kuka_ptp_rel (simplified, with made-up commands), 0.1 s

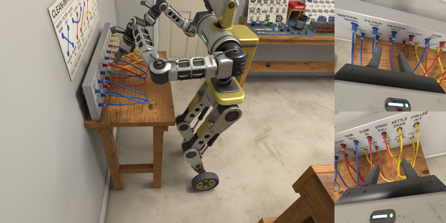R joints -7 56 35 130 59 -89 21, 405 -418 1038, 69 -5 -72, -8 -100 0, 60. L joints 81 0 -71 82 48 -95 65, 530 -77 1030, 53 -6 -84, -12 -99 0, 44. Torso joints 410. Base. Camera 444 921 1590, -14 -71 -69, -99 15 4

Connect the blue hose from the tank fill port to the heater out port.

R: PTP_REL {A1 -0.04, A2 -0.05, A3 0.05, A4 -0.04, A5 0.01, A6 0.02, A7 -0.08}
L: PTP_REL {A1 -0.95, A2 3.84, A3 0.32, A4 8.40, A5 -0.03, A6 -1.75, A7 1.11}
L: GRIP(54.2)
